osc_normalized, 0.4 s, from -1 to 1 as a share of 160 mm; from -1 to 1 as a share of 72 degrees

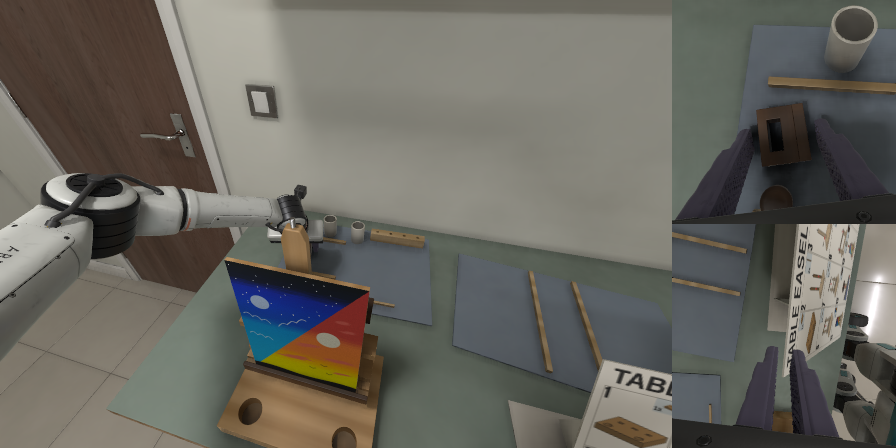R 380 -300 1122, 0 0 -100, -100 5 0, 13. L 679 263 812, 48 13 -87, 25 -97 0, 63. Base. Head 15 40. Camera 152 22 1378, 74 20 -64, 26 -97 0

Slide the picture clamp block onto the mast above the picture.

[0.000, 0.000, 0.000, 0.000, 0.000, 0.000, 0.79, 0.011, 0.006, -0.020, 0.000, 0.002, 0.000, 0.64, 0.000, 0.000, 0.000, 0.000, 0.000]
